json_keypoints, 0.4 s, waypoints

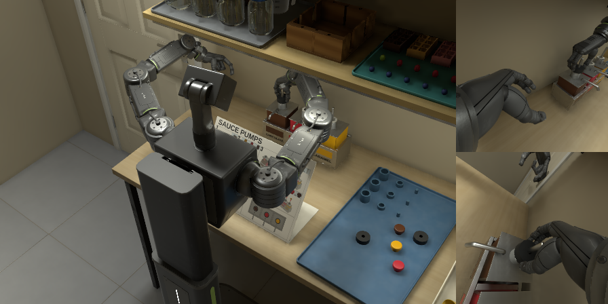R 627 108 205, 3 0 -100, 37 93 1, 39, tips 12 12 105, 21 64 105, 5 63 105, -9 36 47, -18 35 43. L 580 359 243, -16 -62 -76, -97 26 0, 49, tips 13 -8 104, 20 -70 106, 5 -70 106, -8 -34 55, -18 -33 50. Base. Camera -767 -805 1391, 56 50 -66, 62 -78 -6
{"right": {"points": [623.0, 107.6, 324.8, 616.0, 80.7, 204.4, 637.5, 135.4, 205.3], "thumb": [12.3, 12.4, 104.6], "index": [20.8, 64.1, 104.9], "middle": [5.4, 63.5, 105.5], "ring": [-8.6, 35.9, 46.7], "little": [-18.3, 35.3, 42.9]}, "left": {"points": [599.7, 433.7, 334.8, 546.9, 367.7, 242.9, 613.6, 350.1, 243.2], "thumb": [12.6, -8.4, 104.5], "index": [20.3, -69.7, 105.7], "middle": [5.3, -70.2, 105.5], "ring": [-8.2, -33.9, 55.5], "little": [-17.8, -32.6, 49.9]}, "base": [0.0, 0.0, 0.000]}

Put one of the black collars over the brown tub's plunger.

{"right": {"points": [622.7, 107.9, 319.4, 618.2, 87.5, 199.1, 634.6, 129.2, 199.8], "thumb": [13.7, 27.6, 102.5], "index": [18.8, 55.9, 104.3], "middle": [5.2, 56.4, 103.1], "ring": [-8.9, 35.3, 47.4], "little": [-17.9, 35.3, 42.9]}, "left": {"points": [599.4, 431.7, 336.0, 546.8, 366.6, 243.4, 613.3, 349.1, 243.5], "thumb": [12.9, -7.7, 104.5], "index": [20.3, -69.5, 105.7], "middle": [5.2, -70.3, 105.5], "little": [-17.5, -32.5, 49.8]}, "base": [-0.1, 0.0, 0.000]}
